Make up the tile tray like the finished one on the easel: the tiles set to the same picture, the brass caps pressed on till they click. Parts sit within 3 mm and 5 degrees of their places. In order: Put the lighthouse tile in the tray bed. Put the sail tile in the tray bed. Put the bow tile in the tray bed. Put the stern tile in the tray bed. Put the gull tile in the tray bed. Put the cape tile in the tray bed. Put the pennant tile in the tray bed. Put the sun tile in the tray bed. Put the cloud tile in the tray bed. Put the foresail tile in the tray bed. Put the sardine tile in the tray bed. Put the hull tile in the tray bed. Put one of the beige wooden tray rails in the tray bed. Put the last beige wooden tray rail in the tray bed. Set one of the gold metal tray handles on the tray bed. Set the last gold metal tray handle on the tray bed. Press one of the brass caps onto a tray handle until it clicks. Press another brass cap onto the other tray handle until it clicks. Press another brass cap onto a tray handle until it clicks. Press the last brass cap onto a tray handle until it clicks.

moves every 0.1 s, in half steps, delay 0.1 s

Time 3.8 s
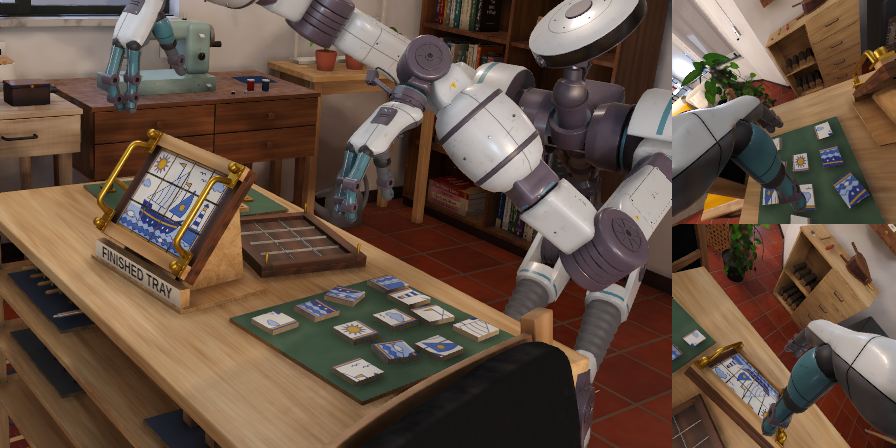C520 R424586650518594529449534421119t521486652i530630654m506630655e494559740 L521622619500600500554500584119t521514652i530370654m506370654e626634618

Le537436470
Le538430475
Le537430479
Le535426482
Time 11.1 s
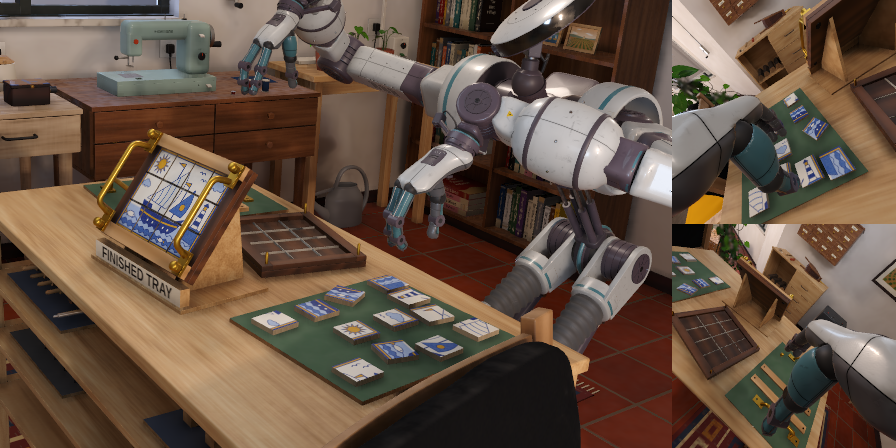C520 R468605778500600500437500422119t521486652i530630654m506630655e509605896 L546643642500600500575500566074t522489653i530395655m506395654e668607608

L555502451500490498500 B497492476
L555498450500490498500 B497492476
L554500451500490500500 B497492476
L553500454500490500500 B497492476
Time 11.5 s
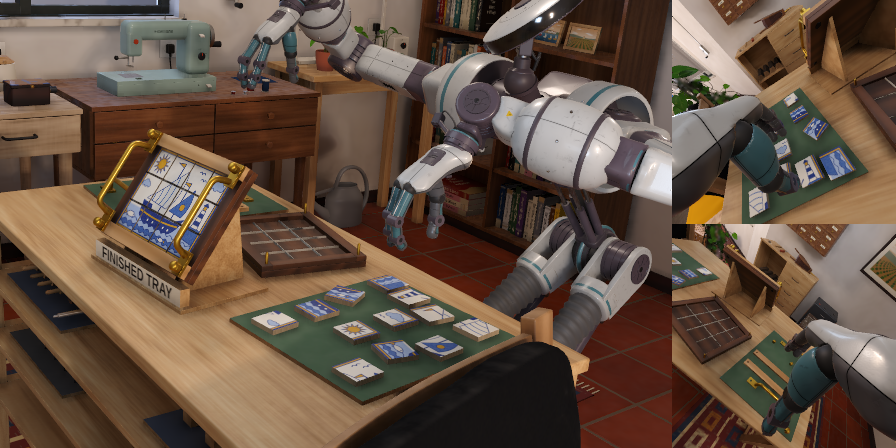C520 R467605794500600500432500427119t521486652i530630654m506630655e516605909 L546643642500600500575500566074t522489653i530395655m506395654e670607611

L552500455500492500500e567498514 B497492477
L550500455500492500500 B497492477
L549500456500490500500 B497492478
L547502459500492498500 B497493479
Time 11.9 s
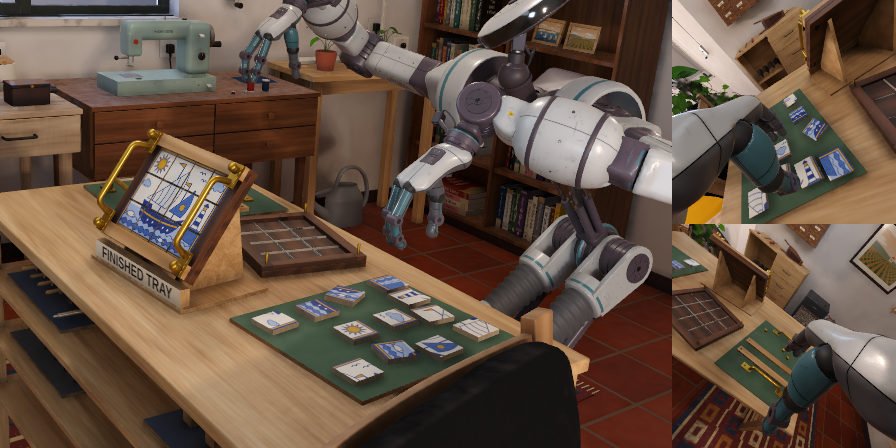C520 R467605812500600500426500432119t521486652i530630654m506630655e527604924 L545643642499600500575500566074t522489653i530395655m506395654e671608616

L543500461500492498500 B498493480
L542500460500492500500 B498493481
L540500462500492500500 B498494482
L538500466500494500500 B498495483
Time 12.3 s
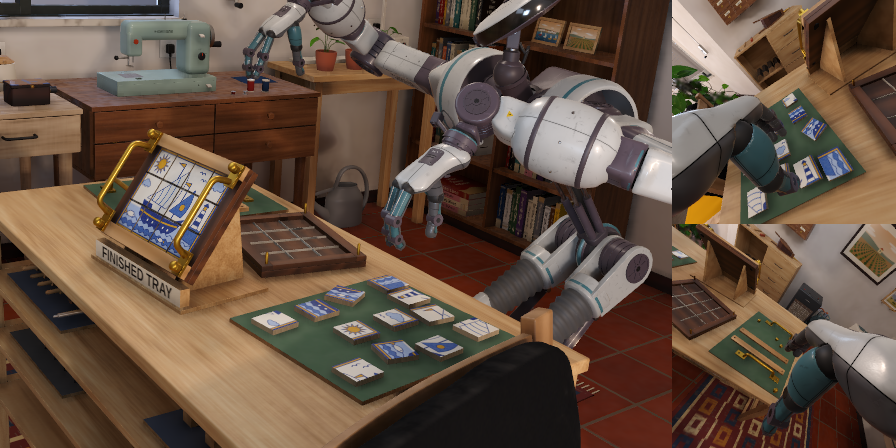C520 R467605824500600500423500436119t521486652i530630654m506630655e532604932 L545643642500600501575500566074t522489653i530395655m506395654e672609619

L534500468500494500500 B498495484
L532500470498494500500 B498495486
L529500475498494499500 B498495487
L525500477500496498500 B498496488
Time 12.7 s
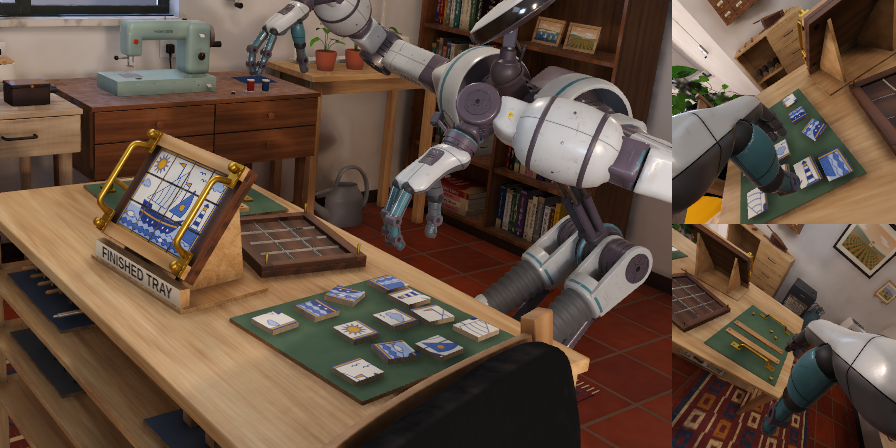C520 R469605836500600500420500440119t521486652i530630654m506630655e540604940 L545643642500600500575500566074t522489653i530395655m506395654e673609623

L521500478500496500500 B499496489
L521500480500496500500 B499497491
L517500485500496500500 B499497493
L513500488 B499498494
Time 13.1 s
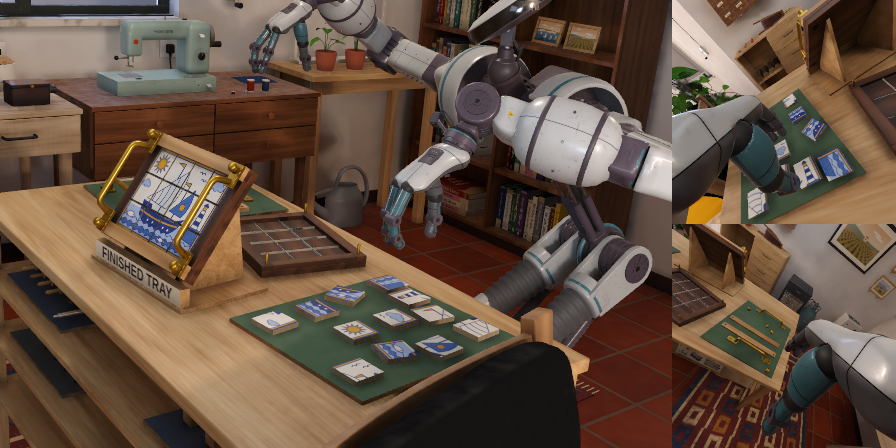C520 R470605843500600500418500443119t521486652i530630654m506630655e544604945 L545643643500600500575500566074t522489653i530395655m506395654e674609625

L510500491 B500498495
L507500494 B500499497
L503502495e502508501 B500500498
hold
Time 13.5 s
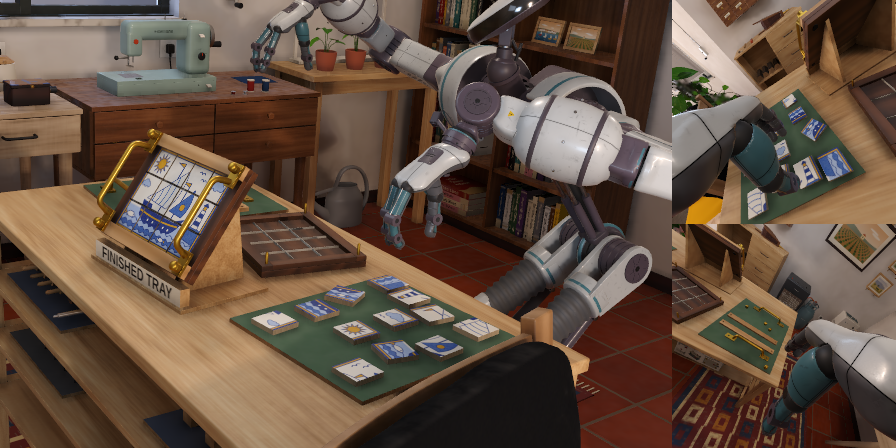C520 R471605846500600500417500444119t521486652i530630654m506630655e545604946 L545643643500600500575500566074t522489653i530395655m506395654e674609626

L502500499
L500498500500498500500
hold
hold
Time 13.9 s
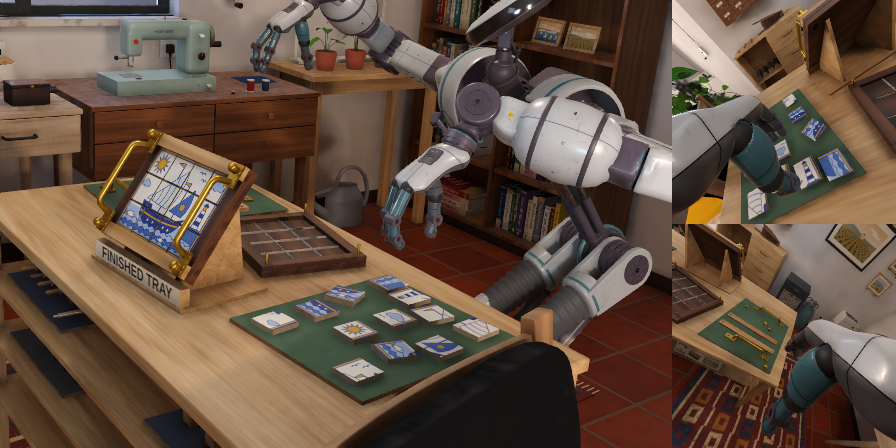C520 R471605846500600500417500444119t521486652i530630654m506630655e545605946 L545643643500600500575500566074t522489653i530395655m506395654e673610626

L500500500
hold
hold
E507500
E529499
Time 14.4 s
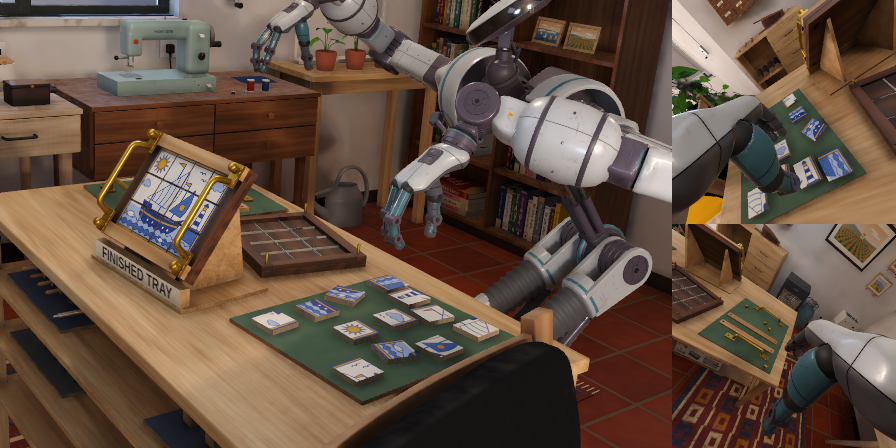C520 R471605846500600500417500444119t521486652i530630654m506630655e545605946 L545643643500600500575500566074t522489653i530395655m506395654e673610626

E562498
E596497
E623496
E639496
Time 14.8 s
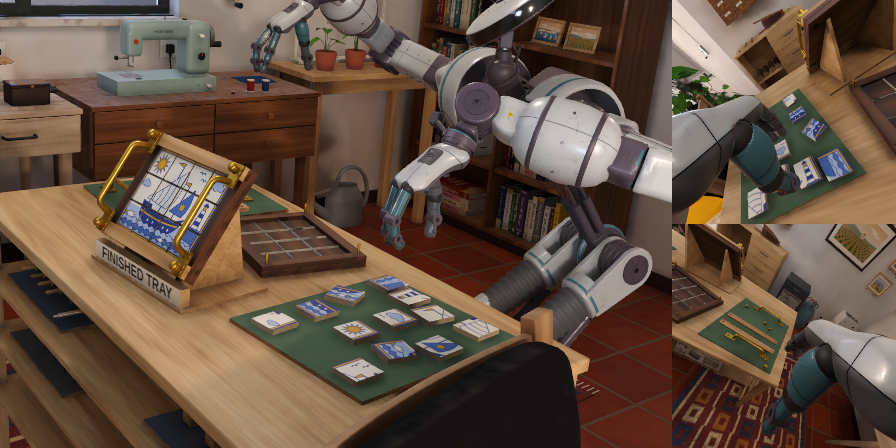C520 R471605846500600500417500444119t521486652i530630654m506630655e545605946 L545643643500600500575500566074t522489653i530395655m506395654e673610626

E641495
E628496
E603497
E567498
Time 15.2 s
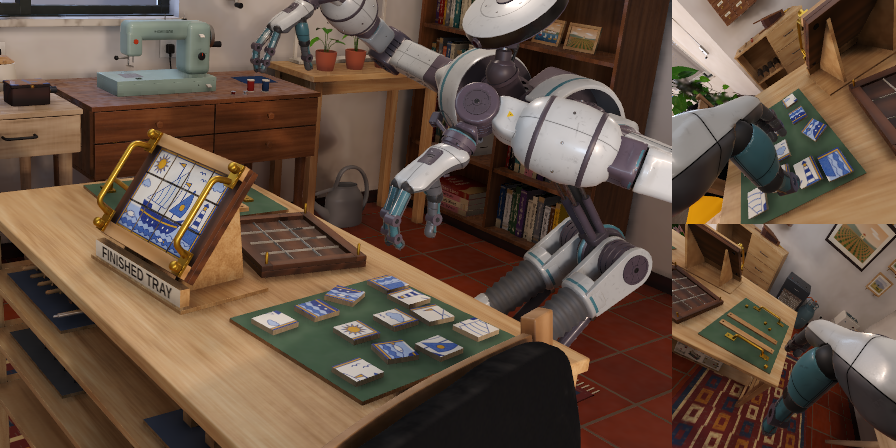C520 R471605846500600500417500444119t521486652i530630654m506630655e545605946 L545643643500600500575500566074t522489653i530395655m506395654e673610626

hold
hold
hold
hold
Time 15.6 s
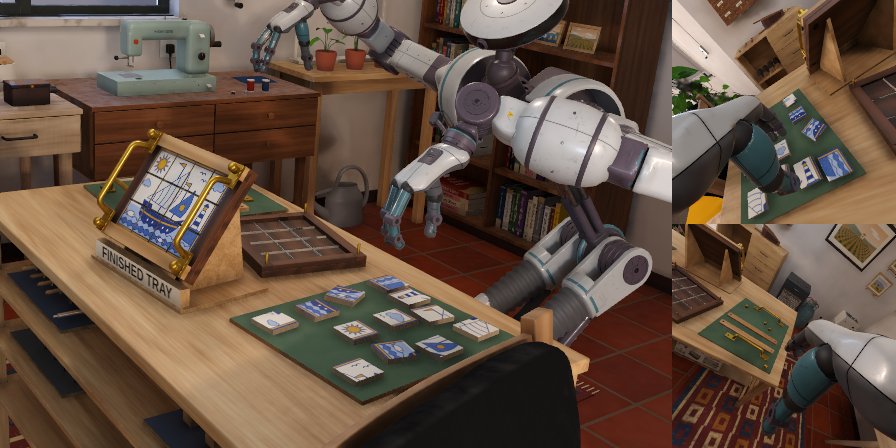C520 R471605846500600500417500444119t521486652i530630654m506630655e545605946 L545643643500600500575500566074t522489653i530395655m506395654e673610626

hold
hold
L500510500
L501522499
L501530499
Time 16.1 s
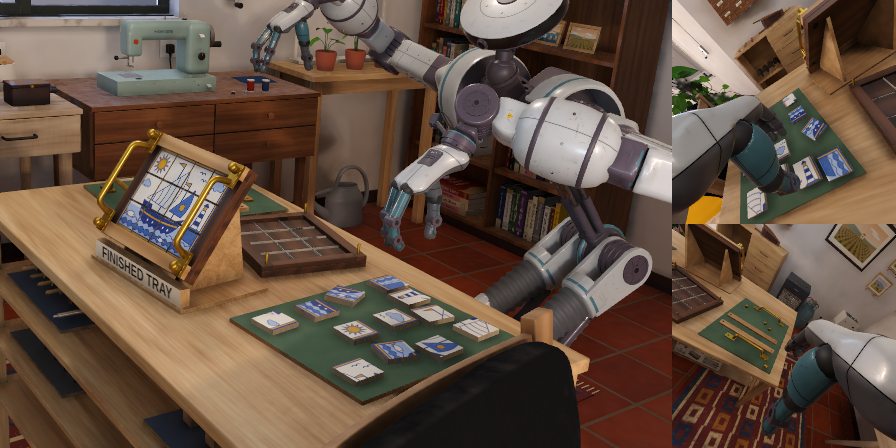C520 R471605846500600500417500444119t521486652i530630654m506630655e545605946 L545644643500600500575500566074t522489653i530395655m506395654e674610626

L500534497
L503546497
L503560500
L503564500
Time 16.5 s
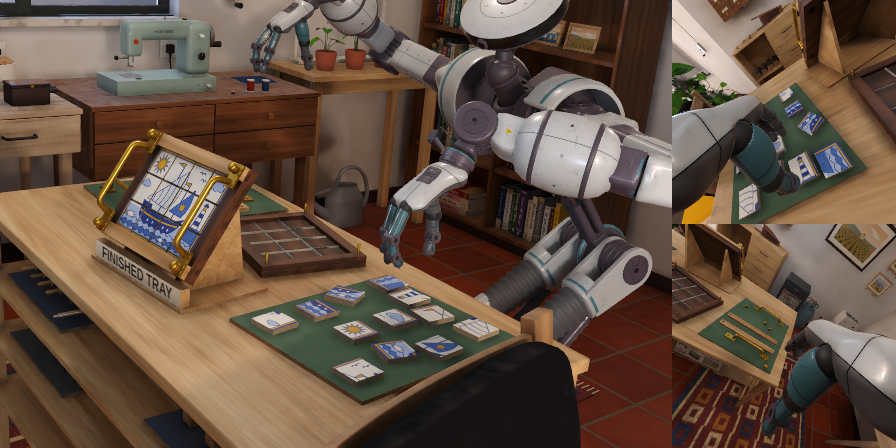C520 R471605846500600500417500444119t521486652i530630654m506630655e545605946 L545653642500600500575500566074t522489653i530395655m506395654e675610627

L503562500
L503554500
L503544503
L501530501
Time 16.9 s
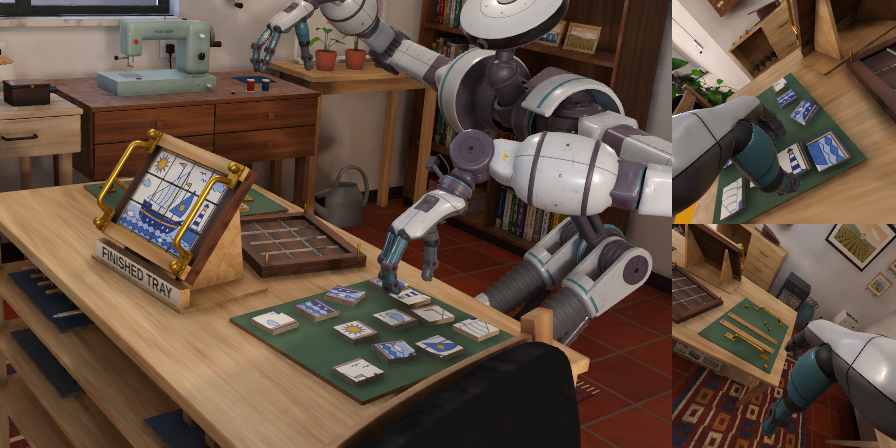C520 R471605846500600500417500444119t521486652i530630654m506630655e545605946 L545666642500600500575500566074t522489653i530395655m506395654e677611627

L501522499
L501516499
L503512500
hold
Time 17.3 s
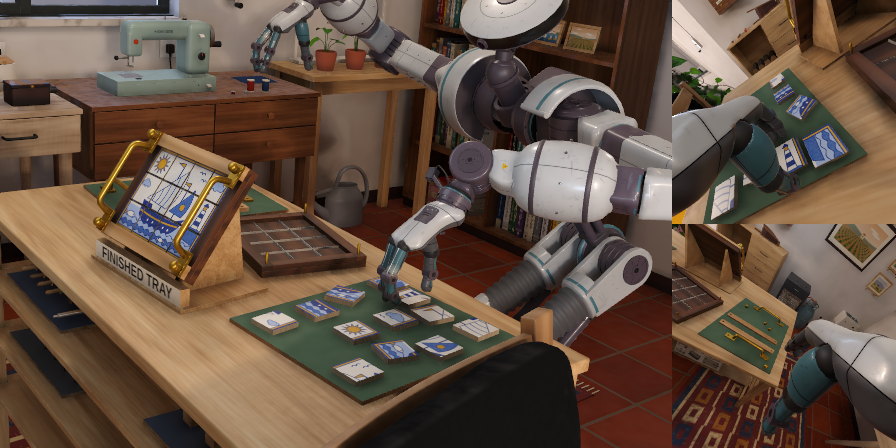C520 R471605846500600500417500444119t521486652i530630654m506630655e545605946 L546670642500600500575500566074t522489653i530395655m506395654e677612627

L500502500
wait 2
L500502500500498500500t500497500i500503500m500503500
L500504503t500493500i500506500m500507500
Lt500490500i500509500m500510500
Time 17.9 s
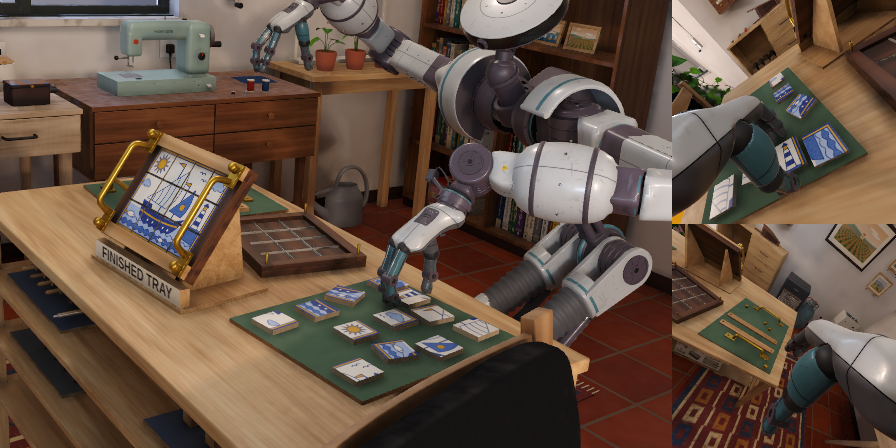C520 R471605846500600500417500444119t521486652i530630654m506630655e545605946 L546671642500600500575500567071t522488653i530397655m506397654e677612627

Lt500489500i500510500m500511500
Lt500491500i500505500m500505500
Lt500503500i500505500m499500500
Lt500499499i500503499m500501499
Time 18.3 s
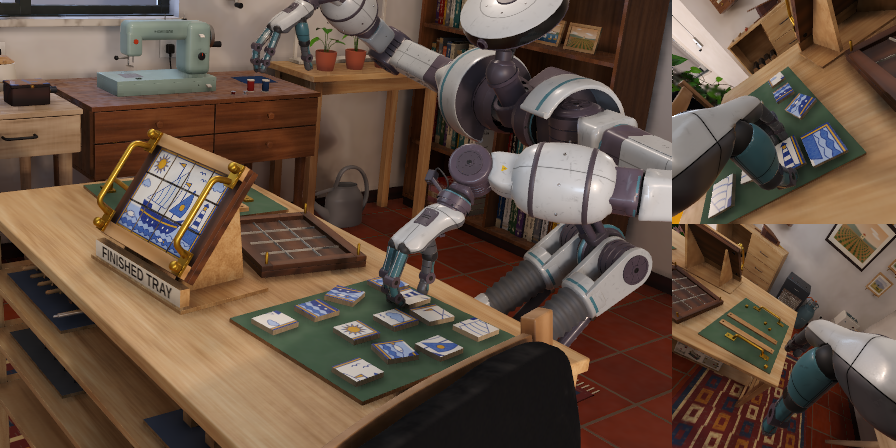C520 R471605846500600500417500444119t521486652i530630654m506630655e545605946 L546671642500600500574500567055t522481653i530406655m506405655e677612627

Lt500495499i500505499m500503499
Lt500489499i500505499m500503499
Lt500490499
Lt501490499i500506499m500504499
L500498500
L500494500
L500490500m500504500
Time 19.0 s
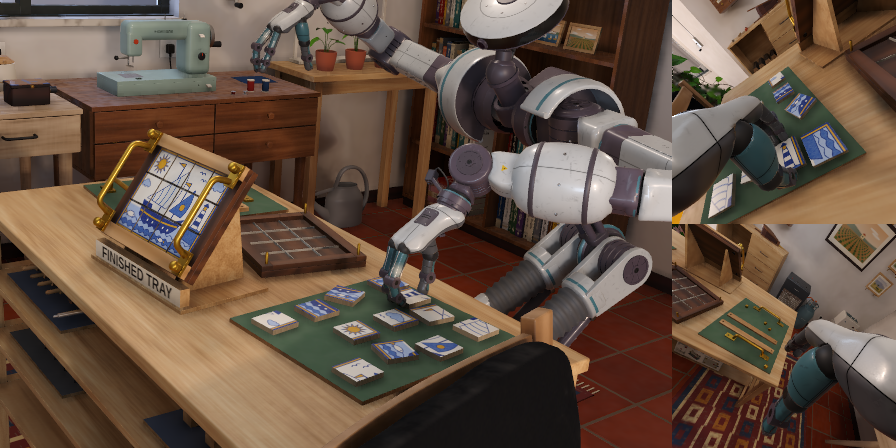C520 R471605846500600500417500444119t521486652i530630654m506630655e545605946 L546671643500600500574500567052t522479653i530408654m506407654e677612627

L500488500t500496500i500503500m500502500
L500488500t500498500i500504500m500503500
L500484500t500497500i500503500
L500484500t500495500i500503500m500502500
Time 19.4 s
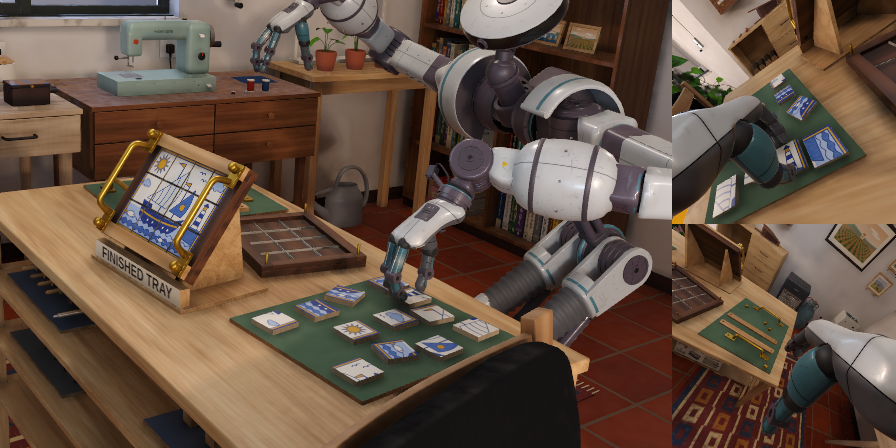C520 R471605846500600500417500444119t521486652i530630654m506630655e545605946 L546668643500600500574500567041t522473653i530413654m506411654e677612627

L500486500t499502501i500496501m500498501
L499492499
hold
L500500500i500499500
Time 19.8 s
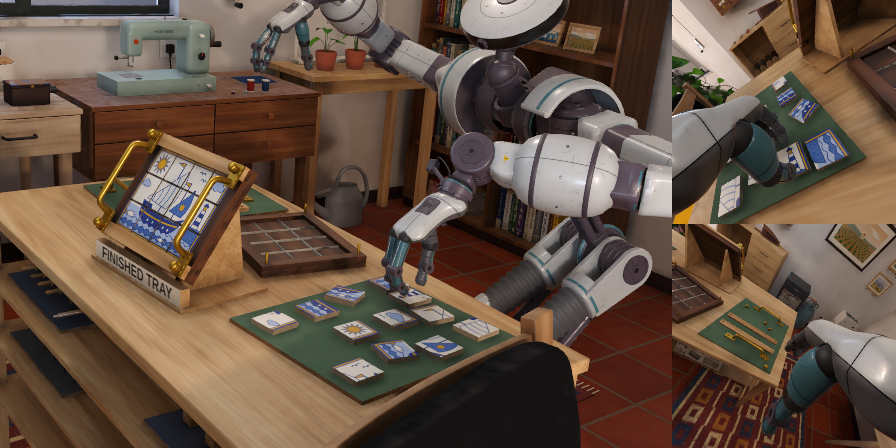C520 R471605846500600500417500444119t521486652i530630654m506630655e545605946 L546666642500600500574500567043t522473653i530410655m506410655e677611627

hold
Lt500501500
L501500501500504500500t500504500i500496500m500496500
L503502503500506500500t500508500i500493500m500493500
L503506503t500510500i500490500m500490500
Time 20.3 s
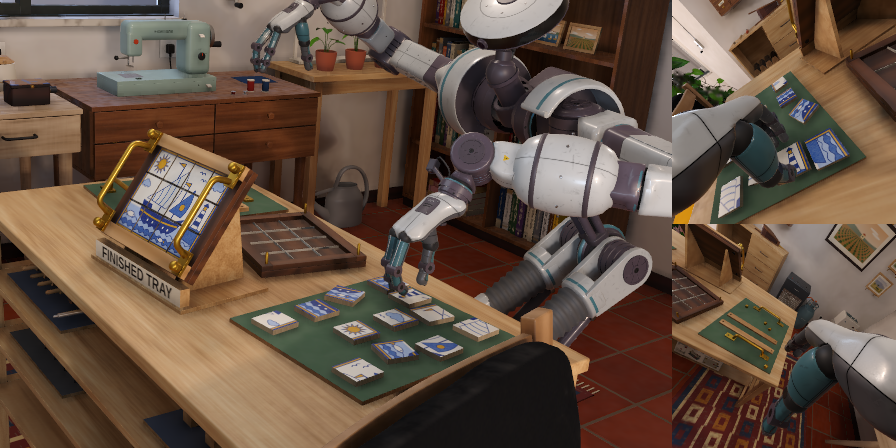C520 R471605846500600500417500444119t521486652i530630654m506630655e545605946 L546666643500600500575500566046t521475654i530409655m506409655e678611627

L500508503t500511500i500490500m500490500
L500510500
L500512500
L500516500
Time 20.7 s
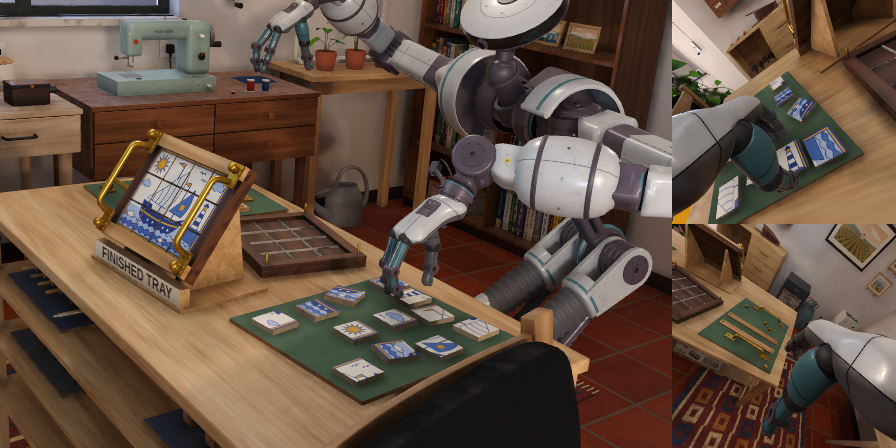C520 R471605846500600500417500444119t521486652i530630654m506630655e545605946 L546667643500600500576500565070t521487654i530397655m506397655e678611628

L500516500
L500514500
L500512500
L499510501
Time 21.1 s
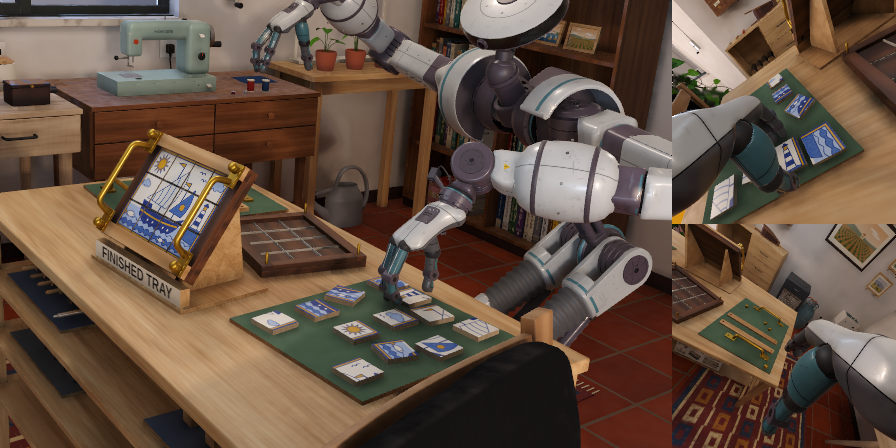C520 R471605846500600500417500444119t521486652i530630654m506630655e545605946 L546671643500600500576500565072t521488654i530396655m506396655e678612628

L500506500
L501504501
hold
hold
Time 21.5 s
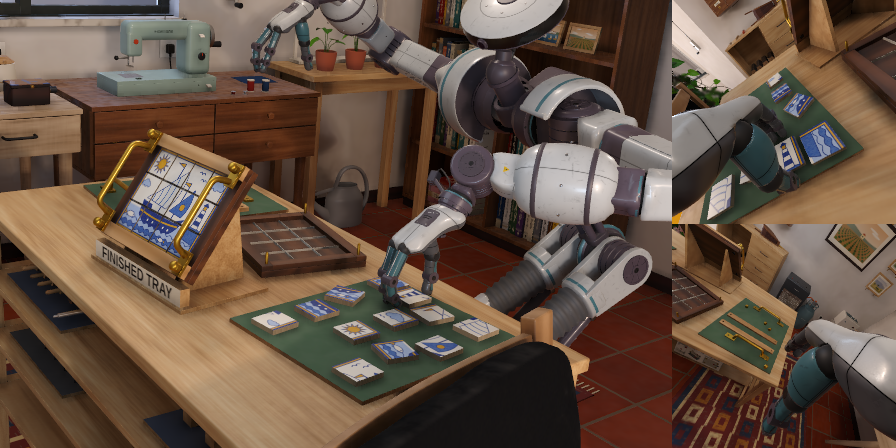C520 R471605846500600500417500444119t521486652i530630654m506630655e545605946 L546672643500600500576501565072t521488654i530396655m506396655e678612628

hold
L500504497501502499500t500495500i500503500m500504500
Lt500492500i500506500m500507500
L500504497501502499500t500489500i500509500m500510500
Lt500490500i500511500m500511500
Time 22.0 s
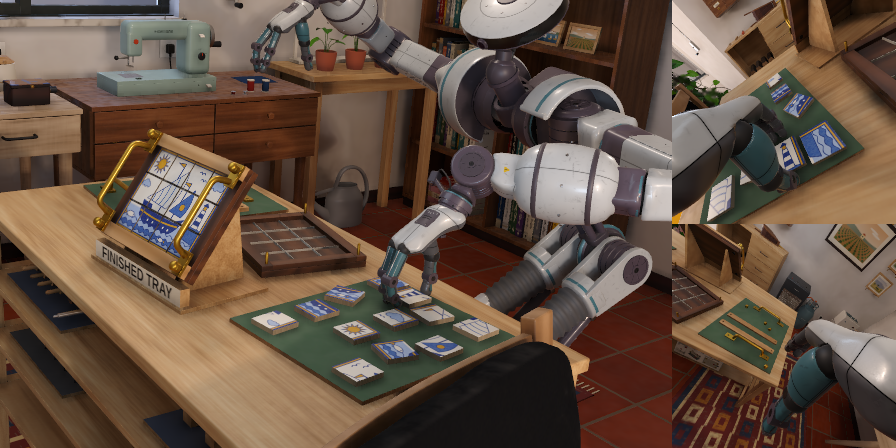C520 R471605846500600500417500444119t521486652i530630654m506630655e545605946 L546672643500600500577501564064t521483654i530398655m506400655e678612628

L501504501t500504500i500511500m500505500
Lt500500499i500500499m500501499
Lt500494499i500499499m500502499
Lt501488498i500501499m500502499
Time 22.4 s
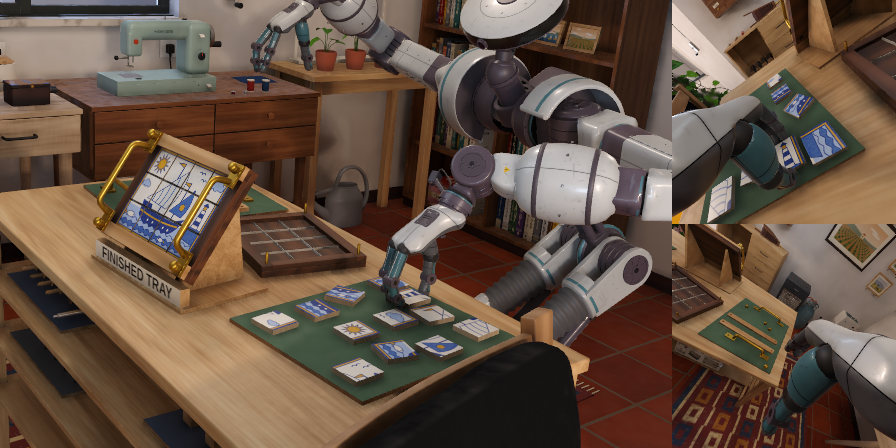C520 R471605846500600500417500444119t521486652i530630654m506630655e545605946 L546672643500600500577500564056t521481653i530404655m506405655e678612628

L500504500501500499500i500503500m500503499
L500502500t500488499i500506500m500506499
L500500500m501507499
L500498500i500507500
